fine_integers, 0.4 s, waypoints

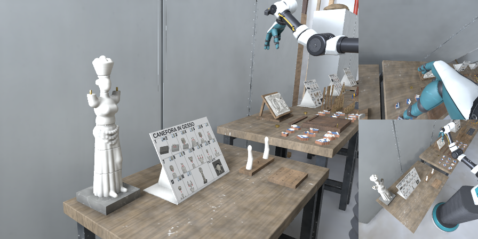R 394 -748 622, -1 1 -100, 34 -94 -1, 96, tips 15 -12 123, 24 106 124, 6 106 125, -10 40 66, -21 39 60. Base. Camera 628 973 585, 16 -96 -22, -99 -16 1
39387,-74832,62152,-30858,-5488,65,9600,1509,-1186,12302,2382,10565,12417,630,10629,12494,-968,3991,6602,-2120,3886,5966,0,0,0

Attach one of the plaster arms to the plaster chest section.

41749,-73724,53427,-30418,-6647,719,5765,1522,1426,12427,2375,8110,12533,626,8422,12506,-974,3990,6603,-2097,3901,5996,-18,2,-6
